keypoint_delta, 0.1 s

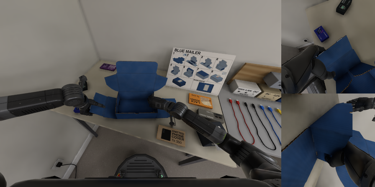R 89 563 417, -4 52 86, -100 -1 -4, 0, tips 15 42 122, 20 54 126, 4 53 124, -13 51 121, -28 48 109. L -255 514 321, 53 82 22, 85 -51 -15, 62, tips 15 -8 124, 21 -85 126, 4 -85 125, -12 -86 121, -27 -89 109. Base. Head 0 49. Camera 1410, 0 76 65, 100 0 0

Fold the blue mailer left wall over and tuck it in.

R500507498500501499500501499t505525487i500484494m501491495r501496498 L511487499505494501509491524t500500500i500501500m500500500r500500500l500499500 E500500
